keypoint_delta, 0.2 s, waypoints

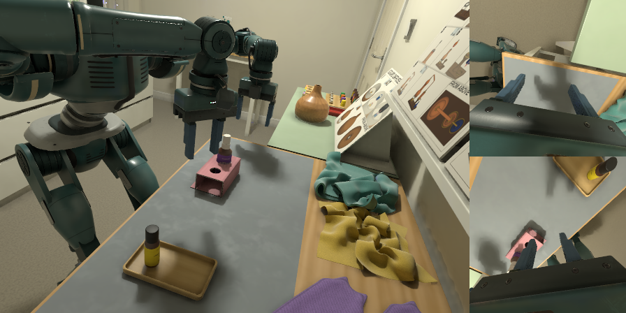R -29 267 516, 0 100 0, -81 0 -59, 46. L 103 320 875, 0 100 0, 94 0 -33, 87. Base. Camera 412, 6 47 88, 99 -14 0

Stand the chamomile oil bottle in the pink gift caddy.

R482499444499500500499499500 L500500500
